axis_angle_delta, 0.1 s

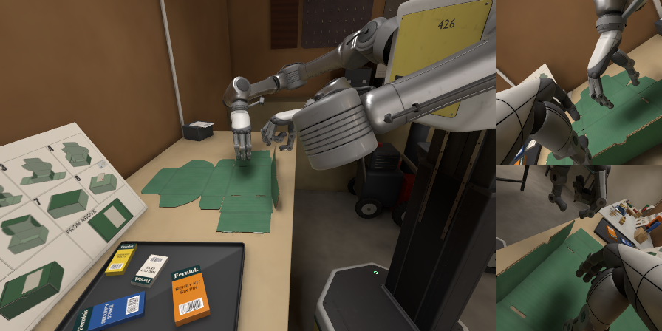R 519 -276 934, 0 1 -100, 16 99 1, 71, tips 12 8 134, 25 95 135, 6 95 136, -11 95 131. L 446 -152 990, 33 -8 -94, -92 22 -34, 15, tips 16 -29 123, 18 -73 123, 6 -47 80, -11 -43 72. Camera 636 527 1263, -14 -89 -43, -98 17 -4

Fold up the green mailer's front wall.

right position: 0.0 0.0 0.0; gripper: 7.2; thumb: 0.0 0.0 0.0; index: 0.0 0.0 0.0; middle: 0.0 0.0 0.0; ring: 0.0 0.0 0.0
left position: 0.0 0.0 0.0; gripper: 2.1; thumb: -0.1 0.5 0.5; index: 0.0 -0.8 0.7; middle: 0.0 -0.1 0.6; ring: 0.0 0.1 0.3
